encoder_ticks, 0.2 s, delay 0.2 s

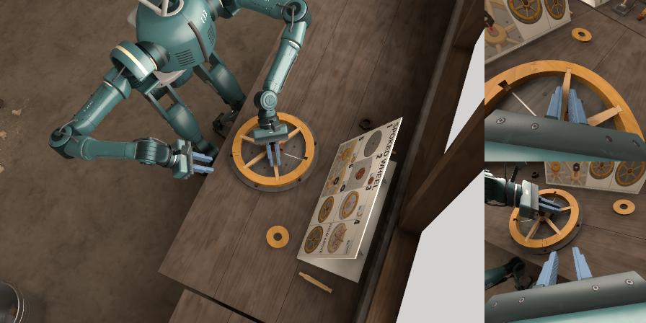R joints 77 86 -66 117 -70 58 -23, 447 -289 934, 45 54 -71, 77 -64 0, 28. L joints 96 9 -109 87 -128 38 63, 570 -119 839, 58 -50 -64, -66 -75 0, 12. Torso joints 256. Base. Camera 1000 -524 2081, -37 24 -90, 73 67 -12
2920,3025,1296,3376,1253,2708,1788,28,3142,2151,812,3033,588,2475,2761,12,256,0,0,2048

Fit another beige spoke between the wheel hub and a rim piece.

2920,3025,1297,3376,1254,2709,1788,28,3140,2151,812,3034,583,2475,2764,27,256,0,0,2048
